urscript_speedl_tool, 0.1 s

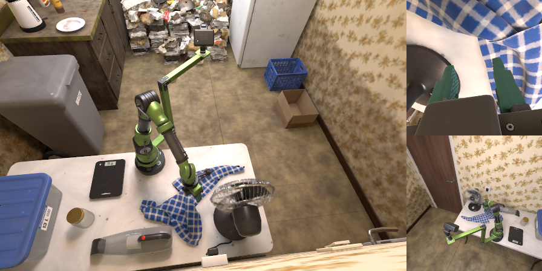R -11 951 275, 14 98 -16, -65 21 73, 46. Camera 1819, 2 84 55, 100 -3 0

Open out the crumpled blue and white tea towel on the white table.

speedl(in_tool([0.000, 0.000, 0.000, 0.00, 0.00, 0.00]), a=5)
rq_move(131)
